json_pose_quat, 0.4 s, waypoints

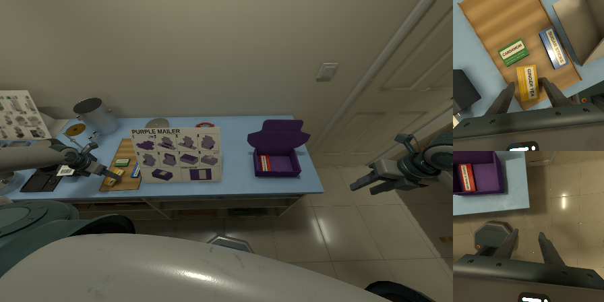R 436 -430 239, 7 0 -100, -1 -100 0, 56. L 356 686 40, 17 -2 -99, -11 -99 0, 75. Base. Head 12 54. Camera 125 16 766, 57 12 -81, 21 -98 0
{"right": {"position": [0.436, -0.430, 0.239], "rotation": [0.000, -0.999, 0.006, -0.034], "gripper": 0.056}, "left": {"position": [0.356, 0.686, 0.040], "rotation": [0.005, 0.995, -0.056, 0.085], "gripper": 0.075}, "base": [0.000, 0.000, 0.000], "head": [0.209, 0.941]}

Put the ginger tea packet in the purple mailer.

{"right": {"position": [0.435, -0.430, 0.239]}, "left": {"position": [0.356, 0.686, 0.023], "rotation": [0.004, 0.995, -0.056, 0.086]}, "head": [0.206, 0.940]}
